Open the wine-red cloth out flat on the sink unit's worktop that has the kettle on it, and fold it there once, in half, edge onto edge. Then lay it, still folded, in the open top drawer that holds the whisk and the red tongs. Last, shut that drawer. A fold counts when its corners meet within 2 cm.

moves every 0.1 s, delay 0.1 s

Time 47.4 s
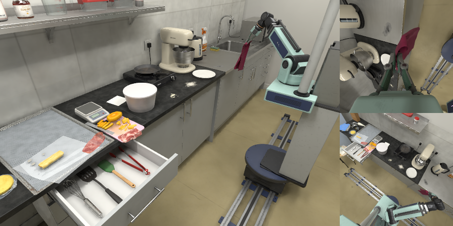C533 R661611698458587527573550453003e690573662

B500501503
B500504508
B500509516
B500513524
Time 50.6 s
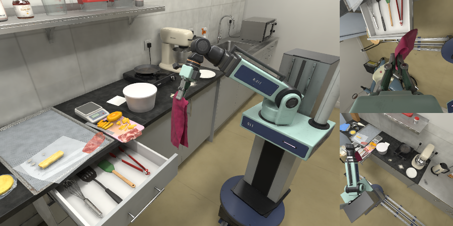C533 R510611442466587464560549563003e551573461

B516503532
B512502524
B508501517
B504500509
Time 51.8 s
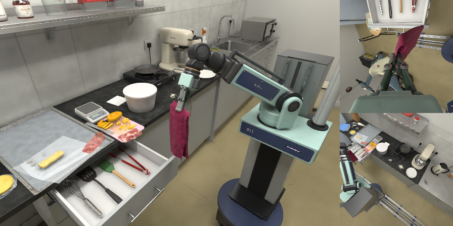C533 R509611424469587461553550568003e549573450

hold
hold
hold
hold
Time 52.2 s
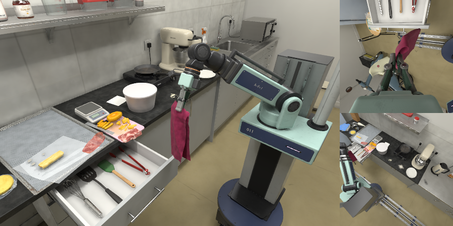C533 R509611424469587461553550568003e549573450

hold
hold
hold
hold
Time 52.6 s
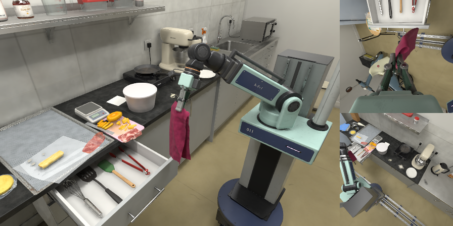C533 R509611424469587461553550568003e549573450

hold
hold
hold
hold
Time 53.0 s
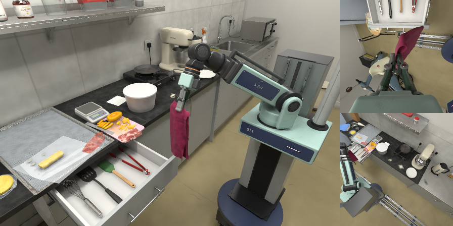C533 R509611424469587461553550568003e549573450

hold
hold
hold
hold
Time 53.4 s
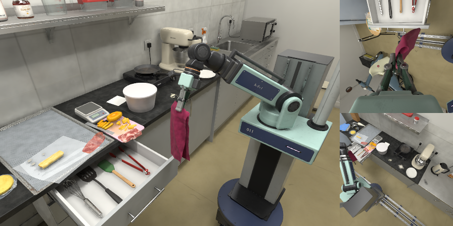C533 R509611424469587461553550568003e549573450

hold
hold
hold
hold
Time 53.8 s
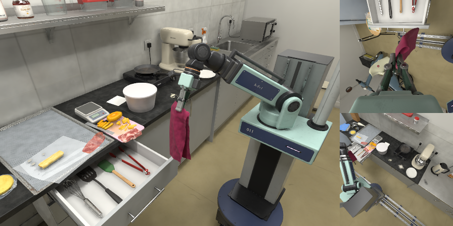C533 R509611424469587461553550568003e549573450

hold
hold
hold
hold
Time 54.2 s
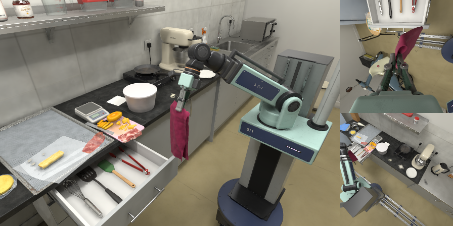C533 R509611424469587461553550568003e549573450

hold
hold
hold
hold
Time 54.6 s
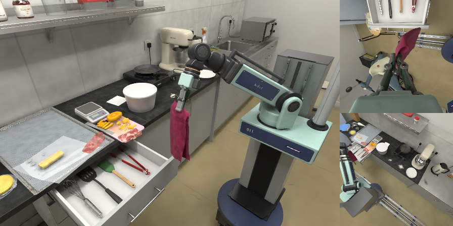C533 R509611424469587461553550568003e549573450

hold
hold
hold
hold
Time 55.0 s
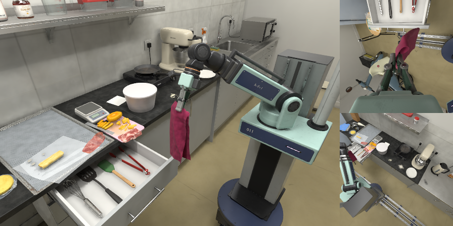C533 R509611424469587461553550568003e549573450

hold
hold
hold
hold
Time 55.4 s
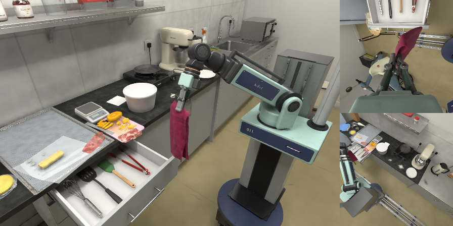C533 R509611424469587461553550568003e549573450

R491500499
R481501498
R466501497
R454502496
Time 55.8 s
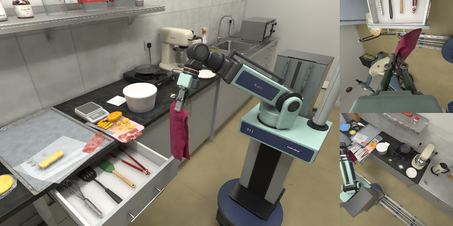C533 R507611424469587461553550568003e546573449

R444502496
R437502495
R435502495
R434503494
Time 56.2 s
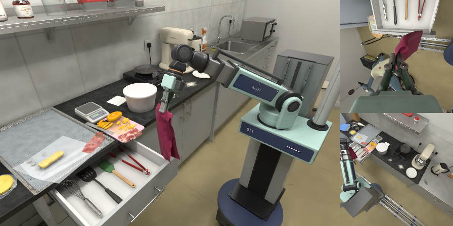C533 R490611422470587461554549568003e530572448

R435505491
R436507488
R440510484500498501500
R443513480500495501500
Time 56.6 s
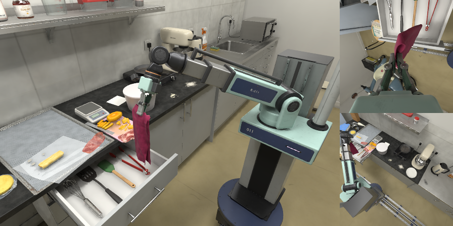C533 R466613419470587461553549569003e504573444

R448516476500492500500
R452518473500491500500
R456520470500490500500
R458521468499490501500
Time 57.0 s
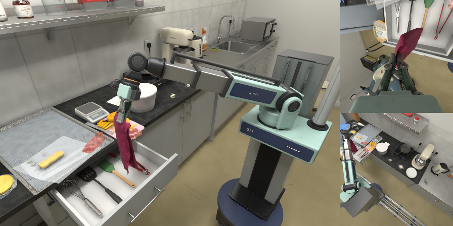C533 R450618412473587459548549572003e489576439

R459522466499489500500
R460522465500489500500
R464521466500489500500
R467518469500491501500
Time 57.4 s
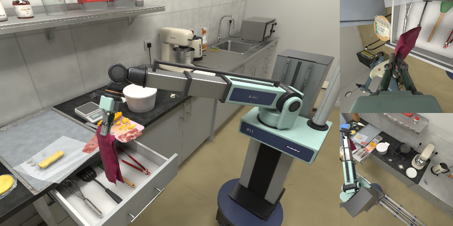C533 R436625401478587455539550577003e473582431

R472515472
R474512474500497500500
R476511474500499500500
R477510475
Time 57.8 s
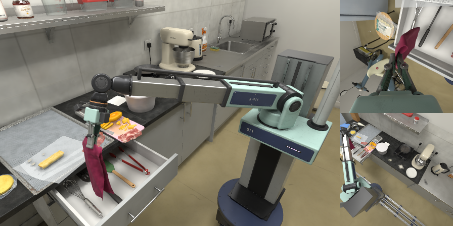C533 R426631390481587454533550580003e461586422

R478509474
R479507474
R481506477
R485505482
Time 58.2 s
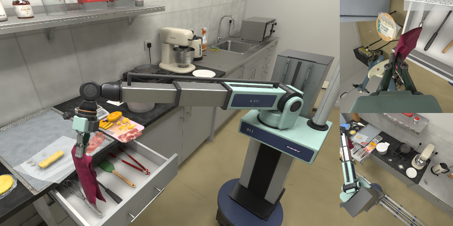C533 R418634382481587454532550580003e453589414

R490503488
R495502492
hold
hold
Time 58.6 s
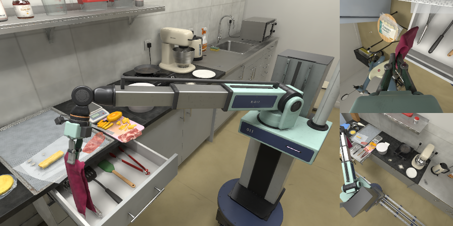C533 R414635377481587454533550580003e449590410

hold
hold
hold
hold
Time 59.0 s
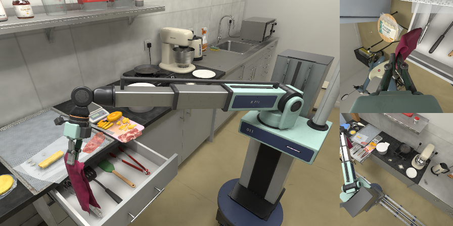C533 R414635376481587454533550580003e449590409

hold
hold
hold
hold
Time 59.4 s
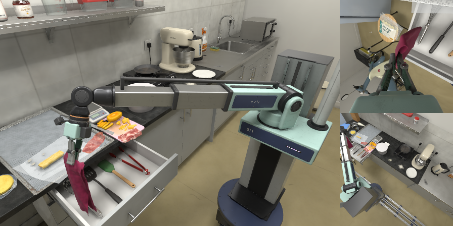C533 R414635376481587454533550580003e449590409

hold
hold
hold
hold
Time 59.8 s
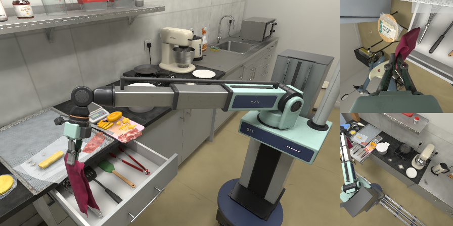C533 R414635376481587454533550580003e449590409

hold
hold
hold
hold
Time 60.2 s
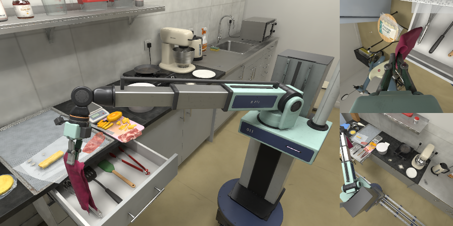C533 R414635376481587454532550580003e449590409

hold
hold
hold
hold
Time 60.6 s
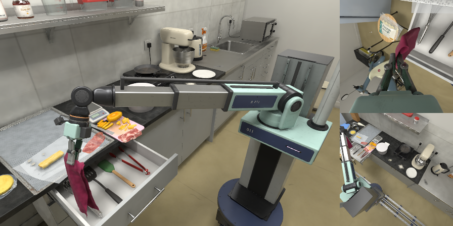C533 R414635376481587454532550580003e449590409

hold
hold
hold
hold
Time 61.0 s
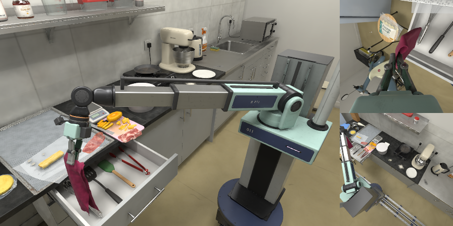C533 R414635376481587454533550580003e449590409

hold
hold
R500508501
R501516501
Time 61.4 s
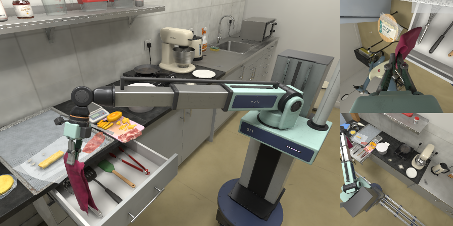C533 R414635376481587454532550580003e449590409

R502524503
R505527506
R509528511500502500500
R512529515500503500500
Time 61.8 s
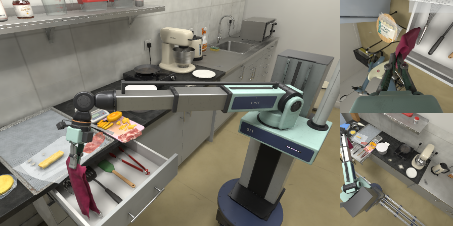C533 R415642377481587454532550580003e449596410

R515527518500505500500
R517527521500505500500
R519527523500505500500
R519527524500505500500
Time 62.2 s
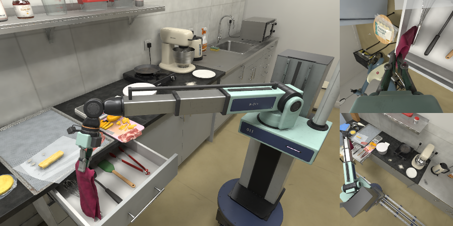C533 R419651382479587454536550579003e455604415

R521529525501505500500
R521531526501505500500
R522531527501505500500
R522531528500505500500
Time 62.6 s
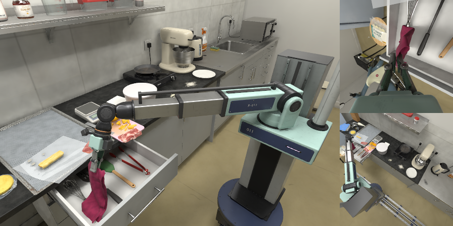C533 R426661391477587456541550577003e463612422

R523532528500505500500
R523531528500505500500
R523532527500505500500
R522531527500505500500
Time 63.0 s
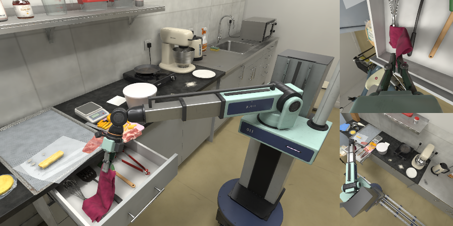C533 R433672400474587457545550574003e473622430

R522532527500504500500
R522532527500504500500
R522533527500503500500
R521533527500504500500
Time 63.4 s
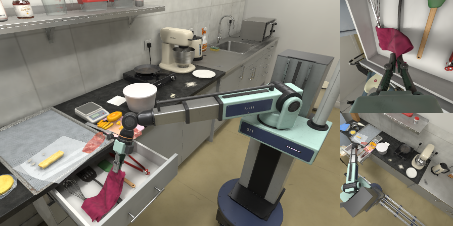C533 R441682409472586458549550571003e481631437

R521533526500503500500
R521532526500504501500
R519529523
R517524520500503500500
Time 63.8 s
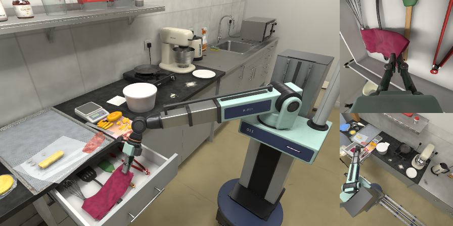C533 R448693418470586459551551569003e489640445

R513519515
R510515513500501500500
R508511511
R507508509
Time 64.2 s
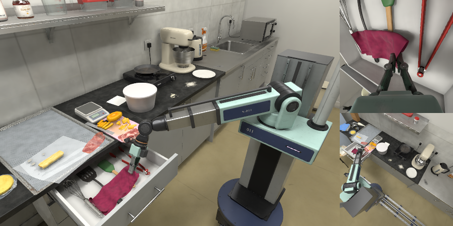C533 R452701424468586460553551568003e495647449

R505506507
R504504504
hold
R501501501
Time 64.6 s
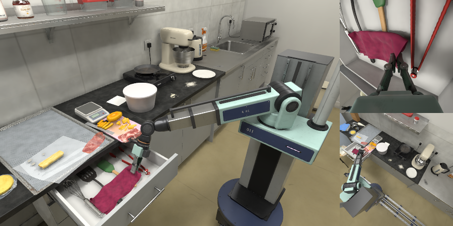C533 R454703427468586460553551568003e497649452

hold
hold
hold
R503499503
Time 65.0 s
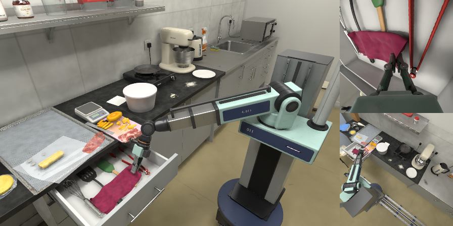C533 R455703427468586460553551568003e497649452

R506498506
R508498508
R508498507
R505499505
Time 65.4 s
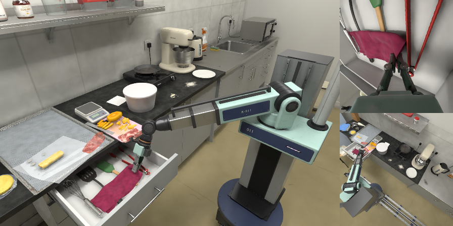C533 R456703429468586460553551568003e499648453

R503499503
R502499502
hold
hold
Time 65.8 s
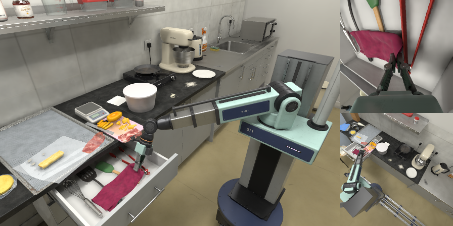C533 R457702430468586460553551568003e500648454

R500500500
hold
hold
R498502498
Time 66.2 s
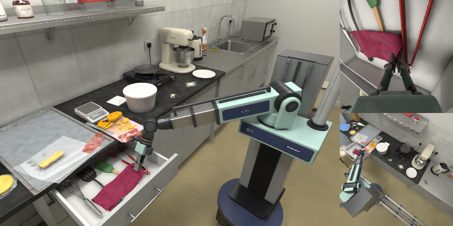C533 R458702430468586460553551568003e500648454

R497504496
R496506495
R496506495499500500514
R498504497499500500508
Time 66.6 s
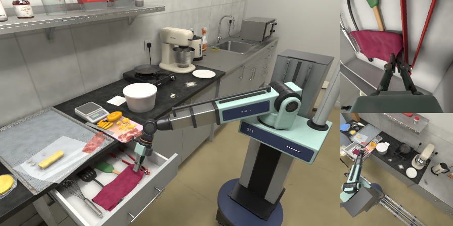C533 R457703429468586460553551568003e499649454

R499502499500500500513
R500500500
R501498501
R503492504
